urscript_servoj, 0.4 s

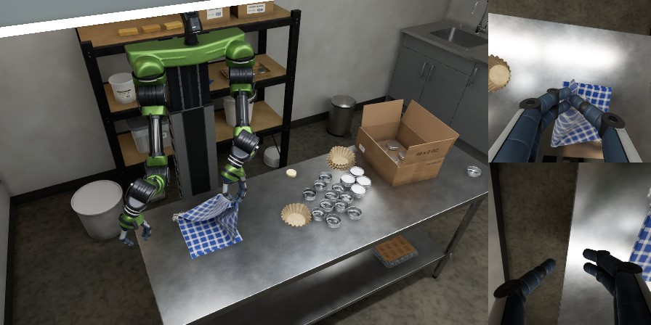R joints 20 30 98 -32 -102 -137, 580 -463 115, 0 2 -100, -22 97 2, 40, tips 0 -29 145, 12 28 147, -12 28 147. L joints -23 49 87 33 -103 126, 669 -75 252, 24 -1 -97, 2 -100 2, 0, tips 0 9 146, 12 -6 147, -12 -6 147. Torso joints 625. Camera 1586 -471 1241, -70 33 -63, 43 90 0
servoj([0.3524, 0.5210, 1.7170, -0.5655, -1.7822, -2.3968]) # right
rq_move(174) # right
set_thumb([0.000, -0.029, 0.145]) # right
set_index([0.012, 0.028, 0.147]) # right
set_middle([-0.012, 0.028, 0.147]) # right
servoj([-0.3945, 0.8539, 1.5225, 0.5696, -1.7937, 2.1965]) # left
rq_move(255) # left
set_thumb([0.000, 0.009, 0.146]) # left
set_index([0.012, -0.006, 0.147]) # left
set_middle([-0.012, -0.006, 0.147]) # left
set_torso([0.625])

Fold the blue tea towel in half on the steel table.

rq_move(173) # right
set_thumb([0.000, -0.030, 0.145]) # right
servoj([-0.2305, 0.9008, 1.6104, 0.7016, -1.9047, 2.0912]) # left
rq_move(254) # left
set_thumb([0.000, -0.010, 0.137]) # left
set_index([0.012, 0.008, 0.140]) # left
set_middle([-0.012, 0.008, 0.141]) # left
